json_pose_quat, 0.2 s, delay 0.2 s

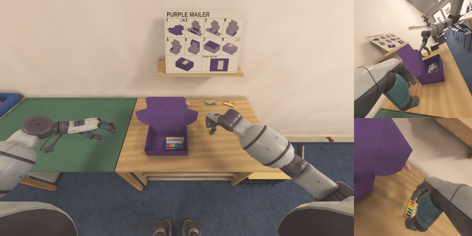R 583 -222 872, 0 0 -100, 100 8 1, 54, tips 21 19 153, 30 93 154, 6 94 155. L 465 375 977, 18 -34 -93, -44 82 -38, 35, tips 22 -30 153, 30 -86 154, 6 -86 154. Base. Head 0 50. Camera 106 0 1543, 64 0 -77, 0 -100 0
{"right": {"position": [0.583, -0.222, 0.872], "rotation": [0.001, 0.678, 0.735, 0.002], "gripper": 0.054, "thumb": [0.021, 0.019, 0.153], "index": [0.030, 0.093, 0.154], "middle": [0.006, 0.094, 0.155]}, "left": {"position": [0.465, 0.375, 0.977], "rotation": [0.046, -0.238, 0.952, -0.188], "gripper": 0.035, "thumb": [0.022, -0.030, 0.153], "index": [0.030, -0.086, 0.154], "middle": [0.006, -0.086, 0.154]}, "base": [0.000, 0.000, 0.000], "head": [-0.001, 0.874]}

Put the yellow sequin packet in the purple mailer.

{"right": {"position": [0.546, -0.190, 0.925], "rotation": [0.001, 0.687, 0.726, 0.002], "gripper": 0.039, "thumb": [0.022, 0.032, 0.152], "index": [0.030, 0.086, 0.153], "middle": [0.006, 0.090, 0.154]}}
